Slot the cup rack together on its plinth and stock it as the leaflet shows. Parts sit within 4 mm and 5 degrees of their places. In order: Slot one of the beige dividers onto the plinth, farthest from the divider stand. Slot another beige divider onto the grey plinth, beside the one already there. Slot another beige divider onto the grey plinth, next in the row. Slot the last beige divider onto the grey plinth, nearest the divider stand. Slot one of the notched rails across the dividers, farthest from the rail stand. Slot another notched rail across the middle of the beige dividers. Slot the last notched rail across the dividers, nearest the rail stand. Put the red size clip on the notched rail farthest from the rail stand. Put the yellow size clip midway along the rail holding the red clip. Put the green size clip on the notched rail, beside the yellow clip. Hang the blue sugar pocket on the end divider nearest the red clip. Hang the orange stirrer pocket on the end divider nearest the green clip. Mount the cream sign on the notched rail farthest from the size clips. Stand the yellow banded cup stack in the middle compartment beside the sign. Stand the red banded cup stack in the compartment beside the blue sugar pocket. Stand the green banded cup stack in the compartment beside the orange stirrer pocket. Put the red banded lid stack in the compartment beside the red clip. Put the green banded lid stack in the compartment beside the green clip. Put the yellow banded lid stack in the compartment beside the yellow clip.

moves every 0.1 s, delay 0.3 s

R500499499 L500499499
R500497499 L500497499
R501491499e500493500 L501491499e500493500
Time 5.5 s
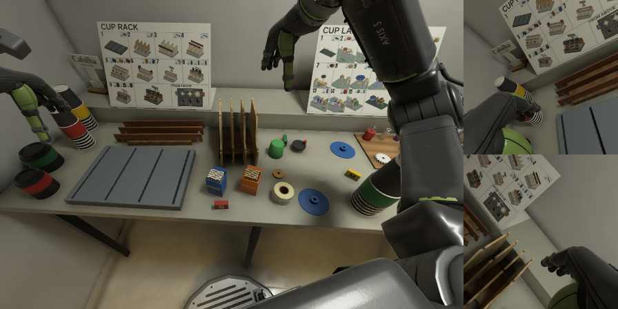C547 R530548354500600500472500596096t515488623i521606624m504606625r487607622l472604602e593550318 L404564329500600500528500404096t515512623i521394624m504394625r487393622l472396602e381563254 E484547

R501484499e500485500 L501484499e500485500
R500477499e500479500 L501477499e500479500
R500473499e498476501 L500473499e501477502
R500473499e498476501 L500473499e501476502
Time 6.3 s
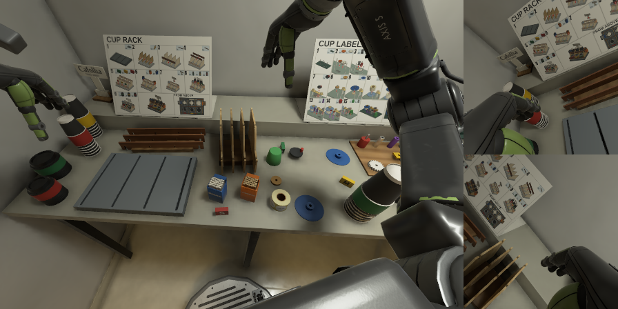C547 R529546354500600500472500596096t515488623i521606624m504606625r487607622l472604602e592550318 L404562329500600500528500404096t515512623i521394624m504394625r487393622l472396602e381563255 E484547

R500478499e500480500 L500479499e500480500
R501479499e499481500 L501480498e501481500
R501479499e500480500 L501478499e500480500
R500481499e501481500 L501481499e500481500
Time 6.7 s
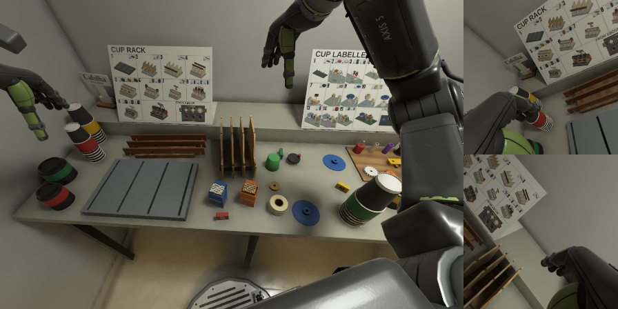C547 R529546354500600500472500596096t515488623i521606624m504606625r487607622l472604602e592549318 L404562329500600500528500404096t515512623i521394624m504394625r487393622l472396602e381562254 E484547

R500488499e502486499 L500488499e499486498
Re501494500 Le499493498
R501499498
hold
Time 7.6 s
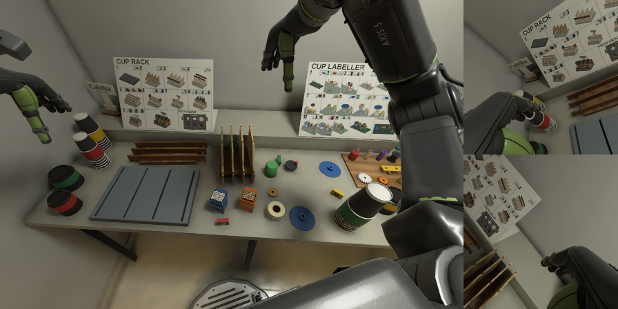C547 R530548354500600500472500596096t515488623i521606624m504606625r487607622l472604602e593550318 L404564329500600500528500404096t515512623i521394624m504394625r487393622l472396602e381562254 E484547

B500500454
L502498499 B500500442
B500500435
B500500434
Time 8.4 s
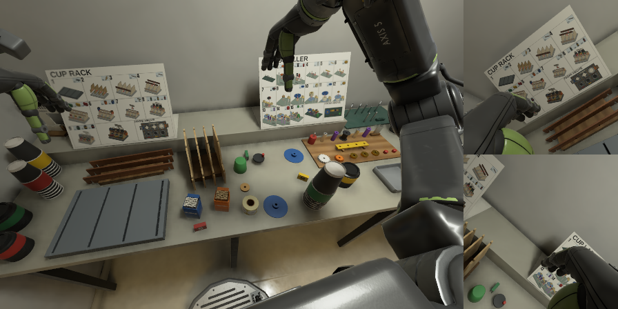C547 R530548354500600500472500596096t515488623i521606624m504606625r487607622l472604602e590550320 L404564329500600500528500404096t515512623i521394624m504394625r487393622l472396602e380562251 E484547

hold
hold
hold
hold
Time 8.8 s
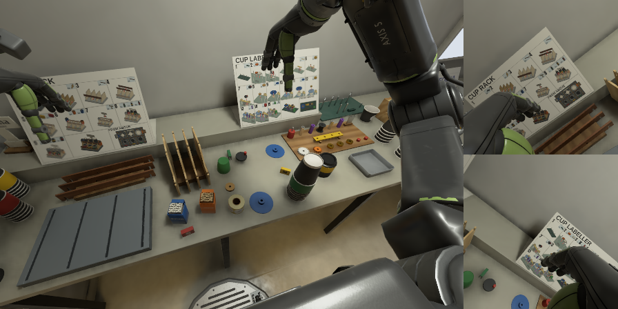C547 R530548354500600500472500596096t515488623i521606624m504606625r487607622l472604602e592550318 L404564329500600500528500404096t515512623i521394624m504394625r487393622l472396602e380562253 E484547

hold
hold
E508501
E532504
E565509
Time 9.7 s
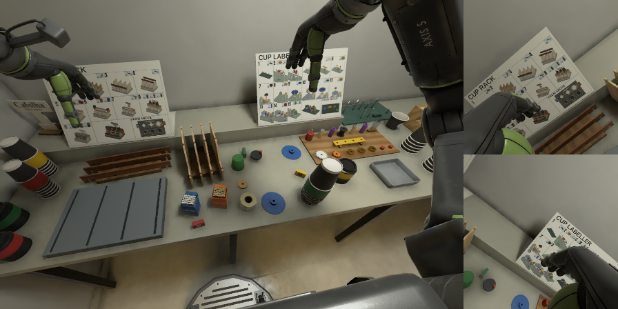C548 R549547348500600500487500599096t515488623i521606624m504606625r487607622l472604602e606549303 L421563344500600500513500401096t515512623i521394624m504394625r487393622l472396602e386562273 E493548

E549506
hold
hold
hold
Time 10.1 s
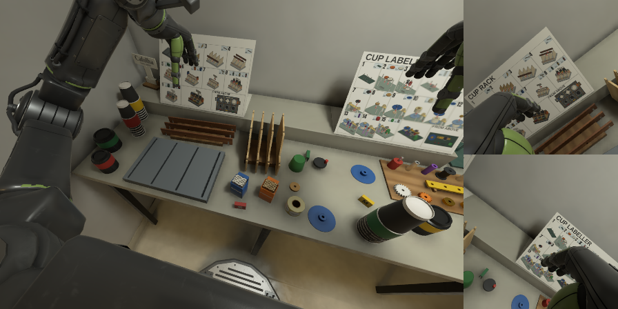C551 R595546320500600500529500596096t515488623i521606624m504606625r487607622l472604602e628548255 L476562368500600500471500404096t515512623i521394624m504394625r487393622l472396602e415561318 E517552

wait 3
L501500499500501500500t500491501i500509501m500509500r500510500l500507504
L503501499500503500500t500489501i500512501m500512500r500512500l500509505
L506503499501505500500t500487501i500513501m500512500r500512500l501509504
L509505499501507500500t500488500i500511500m500512500r500512500l501510504
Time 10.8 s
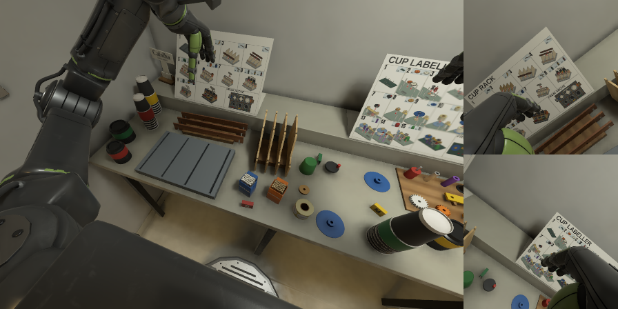C552 R599546315500600500534500594096t515488623i521606624m504606625r487607622l472604602e629548249 L483562370500600500466500406096t515512623i521394624m504394625r487393622l472396602e420561323 E520552

L512508500501510501500t500488500i500511500m500512500r500512500l500508503
L515510500502513501500t500488500i500510500m500512500r500512500l500517502
L517512501502515501500t500488500i500511500m500512500r500512500l500513500
L519513501502516501500t500489500i500512500m500512500r500512500l500509499
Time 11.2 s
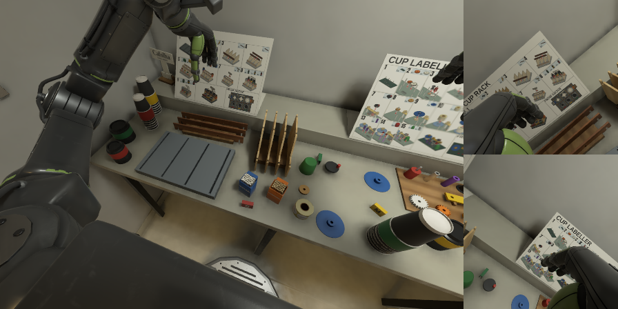C552 R599546315500600500534500594096t515488623i521606624m504606625r487607622l472604602e629548249 L486563370500600501460501408074t515498625i521410626m504408625r488408622l473407608e420562323 E520552

L520513501502516501500t500491500i500512500m500512500r500512500l500509499
L520513500502516500500t500491500i500513500m500512500r500512500l500512500
L520513500502516500500t500490500i500506500m500505500r500505500l500505500
L520513500502516501500t500491500i500506500m500505500r500505500l500505500
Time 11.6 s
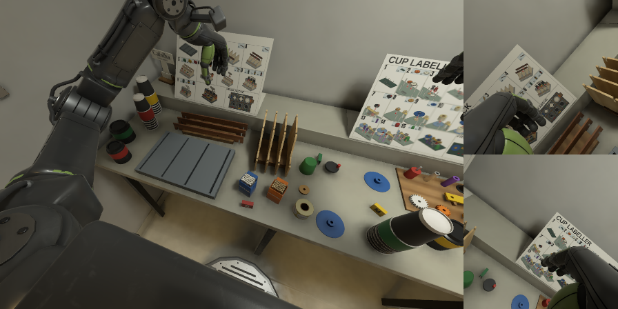C552 R599546315500600500534500594096t515488623i521606624m504606625r487607622l472604602e629548249 L493569371498600503441501419044t515483625i521424626m504424625r488424622l473423609e423565324 E520552

L520512500503517501500t500496500m500504500r500503500
L520513500502517500500t500498499i500504499m500502499
L519514499502516500500t501490497i500507498m500504499
L519514500502516501500t500499500i500500499m500501500
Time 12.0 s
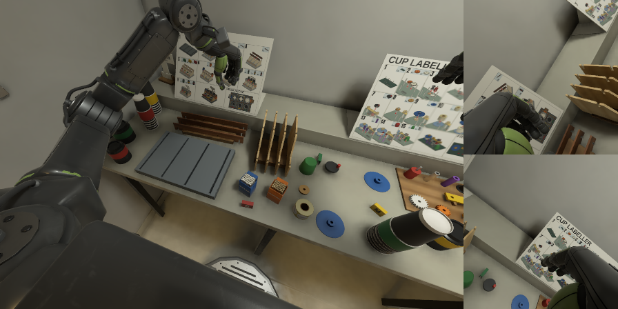C552 R599546315500600500534500594096t515488623i521606624m504606625r487607622l472604602e629548249 L501575371498600506424503436023t515472625i521435626m504434625r488434622l472432609e427568325 E520552

L519513500502516501500i500498501
L520513500502516501500
L520513501502516501500
L520513501502516500500
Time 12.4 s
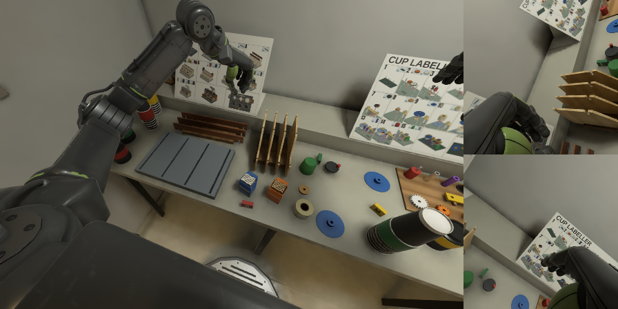C552 R599546315500600500534500594096t515488623i521606624m504606625r487607622l472604602e629548249 L509580372499600509411503454012t516466623i521441625m504438625r488437622l472435609e432571326 E520552

L520513501502516500500
L519513501502516501500
L519513501502517501500
L519513500502517501500
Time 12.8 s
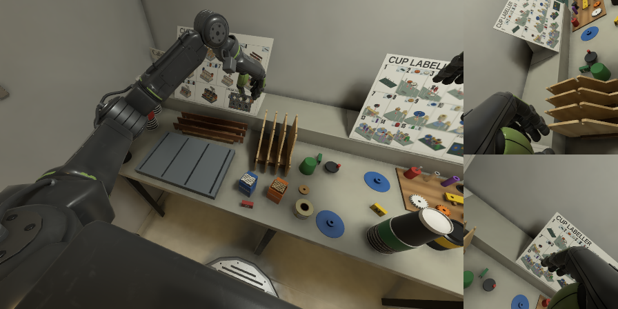C552 R599546315500600500534500594096t515488623i521606624m504606625r487607622l472604602e628548249 L519587373500599512402503479016t515469624i521437626m504438625r488437622l472435609e439573327 E520552

L518513500503516501500
L517514500503515500500
L513522500502512500500
L509530500501509500500
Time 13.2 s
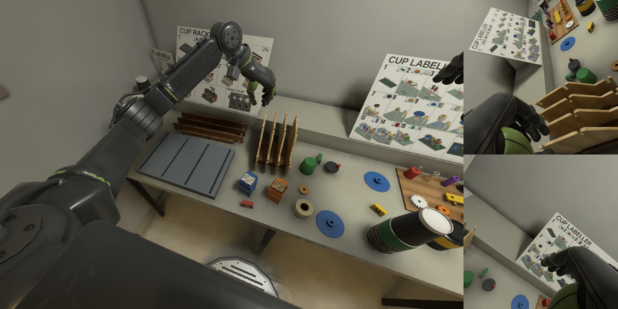C552 R599546315500600500534500594096t515488623i521606624m504606625r487607622l472604602e628548249 L527594374502599514400501504016t515469624i521437626m504438625r488437622l472435609e449574328 E520552

L503530499
L500524499
L499516499
L499509499500500500500
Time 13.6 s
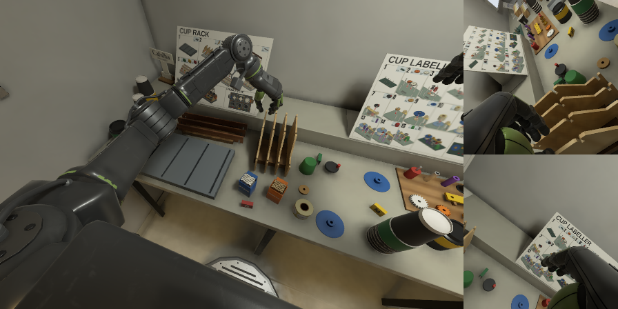C552 R599546315500600500534500594096t515488623i521606624m504606625r487607622l472604602e628548249 L534603374504599516403500523016t515469624i521437626m504438625r488437622l472435609e455576328 E520552

L499504499
hold
hold
hold
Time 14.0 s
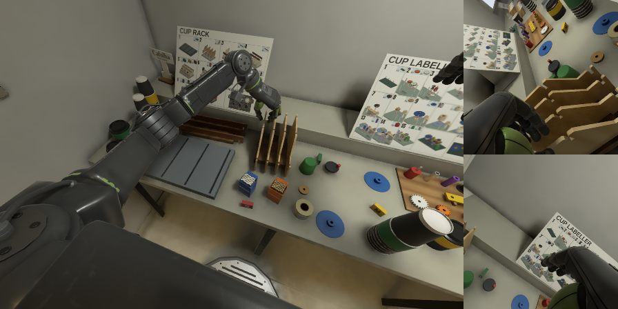C552 R599546315500600500534500594096t515488623i521606624m504606625r487607622l472604602e628548249 L534611374504599517403500524016t515469624i521437626m504438625r488437622l472435609e456580326 E520552

hold
hold
L498497498
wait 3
L499501499t500497499i500503499m500501500r500502500l500502500
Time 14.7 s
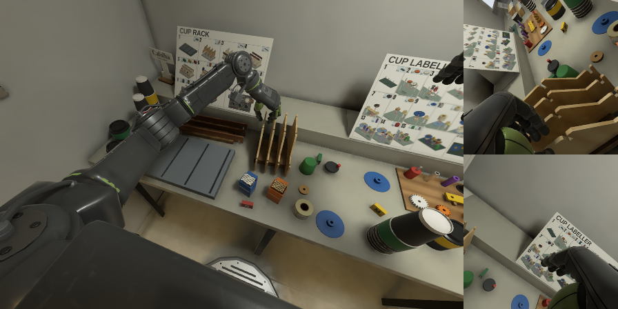C552 R599546315500600500534500594096t515488623i521606624m504606625r487607622l472604602e628548249 L534612374504599516403500524016t515469624i521437626m504438625r488437622l472435609e455580326 E520552

L499504499t501492498i500506498m500502499
L499508499t500497499i500503499m500501499
L499512499t500493498i500504499m500502499
L500514500t501489496i500505498m500503499
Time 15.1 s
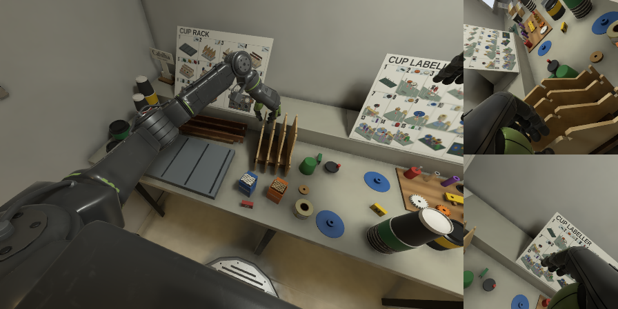C552 R599546315500600500534500594096t515488623i521606624m504606625r487607622l472604602e628548249 L534612374504599516403500524014t515468624i521439625m504438625r488438622l472436609e455580326 E520552

L500513500t501488496i500506498
L499510500t501494499i500504499m500501500r500506500l500505500
L498508499t500497499i499505499e499500500
L498504499501501500500m500501500l500505500
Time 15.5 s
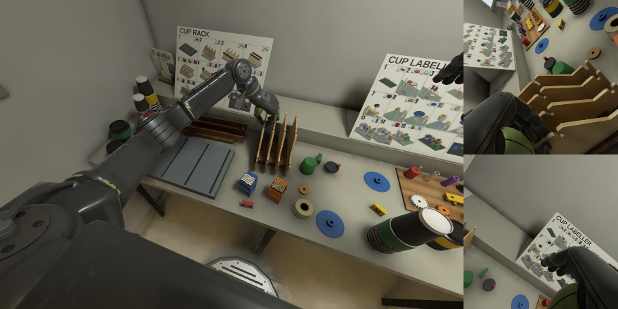C552 R599546315500600500534500594096t515488623i521606624m504606625r487607622l472604602e628548249 L534617374504599516403500524003t516460622i521443624m504441624r488439622l472437609e456582325 E520552

Lt500498499i500503499r500502499l500503500
L499500499500500500500t500499501i500501500m500500501
Lt500501501m500499501r500501500
Lt501497499i500502499r501500500
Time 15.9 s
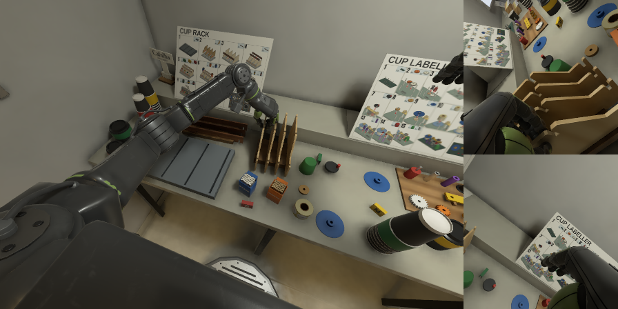C552 R599546315500600500534500594096t515488623i521606624m504606625r487607622l472604602e628548249 L534620374504598517403500524003t515461622i521443624m504442624r487443622l472442609e455583325 E520552

Lt502485494i500508497m500503498r500501500
Lt504472486i499515494m500507497r500503499
Lt504468483i499518492m500509496r500505498
Li499520491l500501500
Lt504469483m501508497l500502500
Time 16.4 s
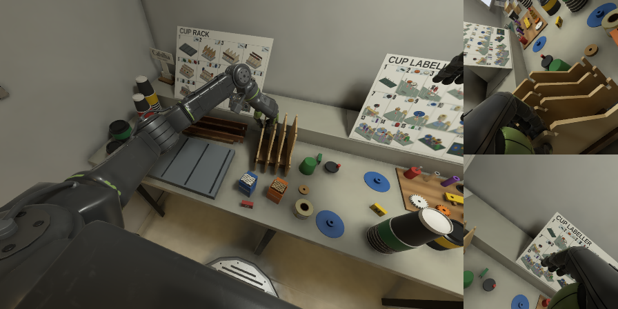C552 R599546315500600500534500594096t515488623i521606624m504606625r487607622l472604602e628548249 L534620374504599517403500524003t516461623i521444624m504442624r488443622l472443609e455583325 E520552

Lr501505498
L499498500i503520491
Ll501502499
hold
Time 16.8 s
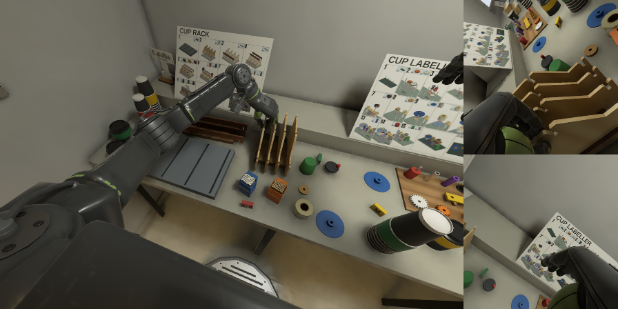C552 R599546315500600500534500594096t515488623i521606624m504606625r487607622l472604602e628548249 L534620374504599517403500524000t515459622i519444624m503443624r487443622l472444609e455583325 E520552

L498496500
L497493500t505468482i503520490m500508496l499500500
L497487499
L498483498
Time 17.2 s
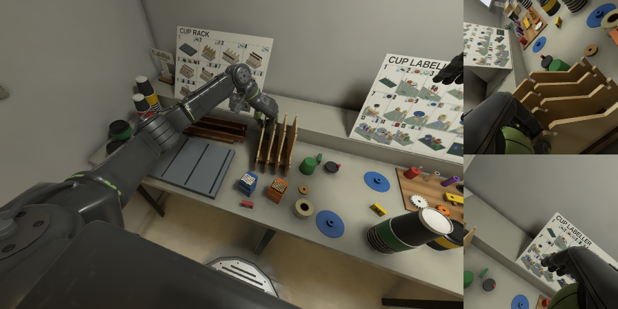C552 R599546315500600500534500594096t515488623i521606624m504606625r487607622l472604602e628548249 L534620374504599517403500525000t515459622i516445624m504444624r488444622l472446609e455583325 E520552

L499481499i498519491
L499481499l501501500
L499480499
L499481498
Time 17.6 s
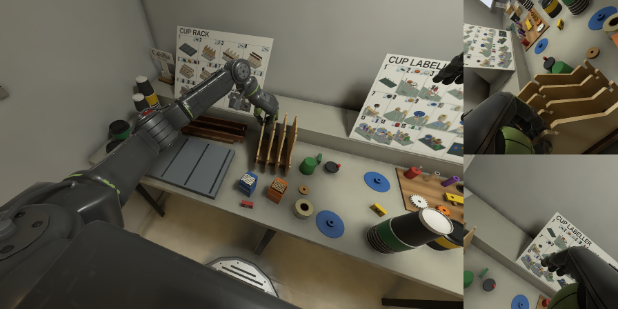C552 R599546315500600500534500594096t515488623i521606624m504606625r487607622l472604602e628548249 L533616374504598517403500524000t517459622i523445624m504444624r488444622l471446609e454582326 E520552

L499484498
L499489499
hold
L499497499
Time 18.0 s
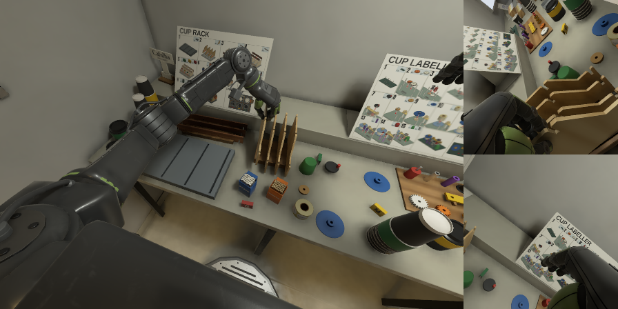C552 R599546315500600500534500594096t515488623i521606624m504606625r487607622l472604602e628548249 L533608374504598517403500524000t517459622i523444625m504444624r488445621l472446609e455578327 E520552

L499498499
hold
hold
L496499499t501469482i497521490r500503499
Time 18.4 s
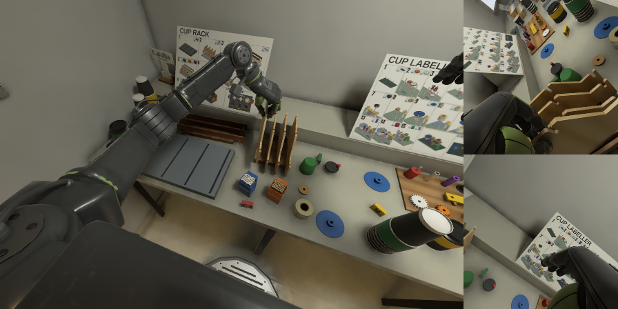C552 R599546315500600500534500594096t515488623i521606624m504606625r487607622l472604602e628548249 L533606374504598517403500524000t517459622i523444625m504444624r488445621l472447609e455577327 E520552

L492499500500501500500
L485499501500503499500
L479499500499504498500i500523489
L471499500499505498500
L465498501499505498500t502471483i500524488
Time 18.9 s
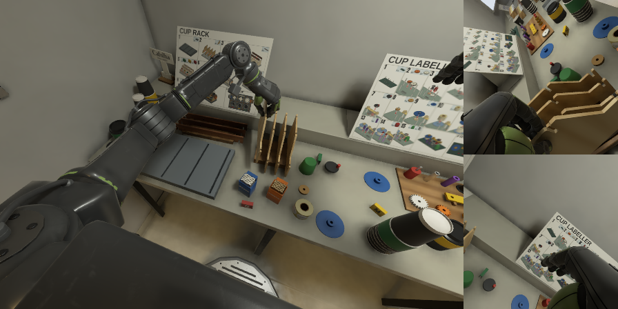C552 R599546315500600500534500594096t515488623i521606624m504606625r487607622l472604602e628548249 L532606374504598517403500525000t517458622i520443625m504444624r488445621l472447609e454577327 E520552

L458498501499506498500
L454499500499507498500
L453497499499506498500
L454496499499504499500t500471484i498523489
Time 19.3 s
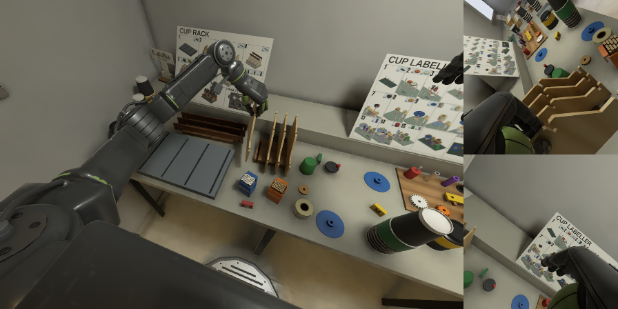C552 R599546315500600500534500594096t515488623i521606624m504606625r487607622l472604602e628548249 L523606375507598516405502530000t516458622i519443625m504444624r488446621l472447609e446579326 E520552

L454497499e471497493
L455499499500502500500
L455499499i500524488
L455499498
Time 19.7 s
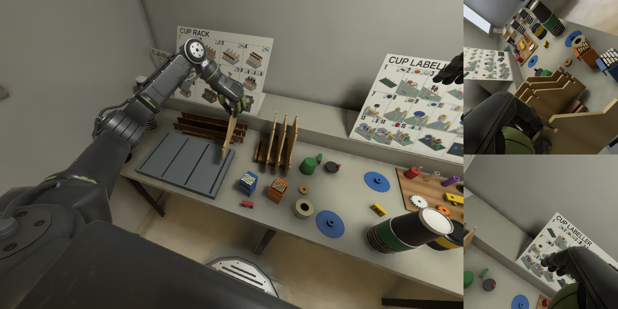C552 R599546315500600500534500594096t515488623i521606624m504606625r487607622l472604602e629548249 L502605375512598514408506539000t517458622i521443625m504444624r488445621l472447609e433580323 E520552

L454499498
L454498499
L454499499
L455499499
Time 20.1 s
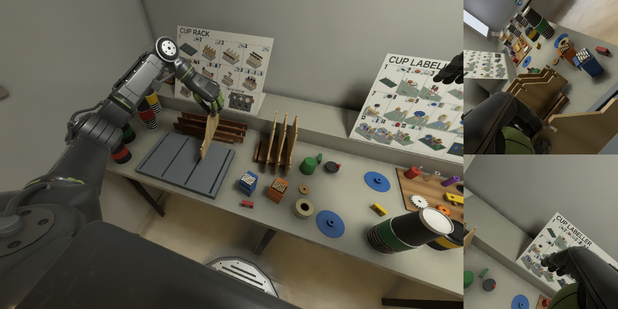C552 R599546315500600500534500594096t515488623i521606624m504606625r487607622l472604602e629548249 L482605374513598514409506541000t516458622i520443625m504444624r488445621l472447609e421579319 E520552

L456499497
L455498497e481491490
L454499497
L454500498
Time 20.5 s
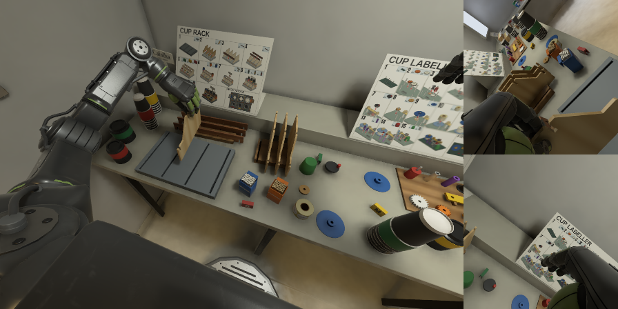C552 R599546315500600500534500594096t515488623i521606624m504606625r487607622l472604602e629548249 L463605374513598514409506541000t516458622i520443625m504444624r488445621l472447609e412577314 E520552

L456500499
L458500499t500472484
L464500498
L470501498
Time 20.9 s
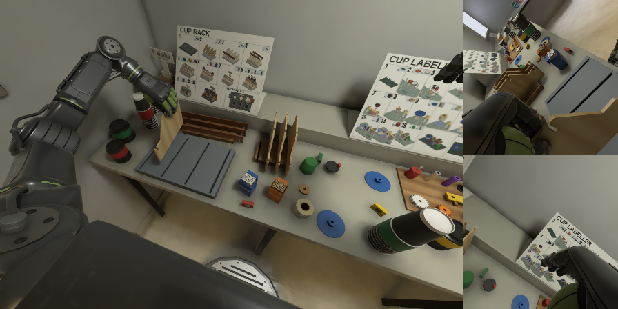C552 R599545315500600500534500594096t515488623i521606624m504606625r487607622l472604602e629547249 L443604374513598514409506540000t516458622i520443625m504444624r488445621l472447609e404573310 E520552

L479505498
L487510498
L494514498t499472484i499525487r500501500
L499514498
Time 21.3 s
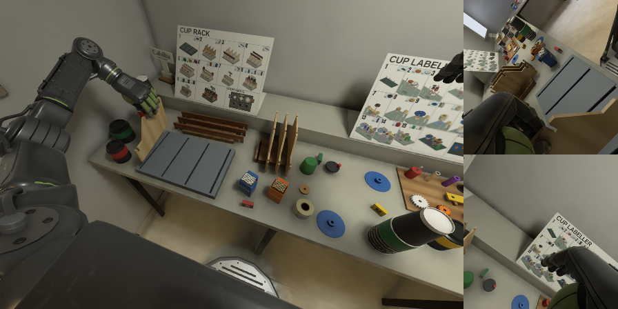C552 R599545315500600500534500594096t515488623i521606624m504606625r487607622l472604602e629547249 L427606373513598513409506541000t516458622i520443625m504444624r488445621l472447609e402571308 E520552

L501511498
L501507498i498524488r500504499
L501503498
hold
